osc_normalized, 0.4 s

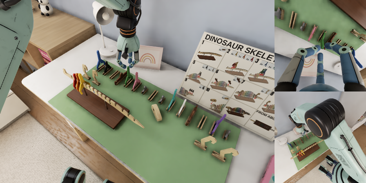R 565 -66 143, 0 0 -100, 32 95 0, 19, tips 0 -8 147, 19 11 147, -20 12 147. Base. Camera 69 -253 600, 60 18 -78, 29 -96 0

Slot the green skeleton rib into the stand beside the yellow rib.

[0.012, 0.007, -0.126, 0.000, 0.000, 0.014, 0.73, 0.000, 0.000, 0.000, 0.000, 0.000, 0.000, 0.000, 0.000, 0.000, 0.000, 0.000, 0.000]
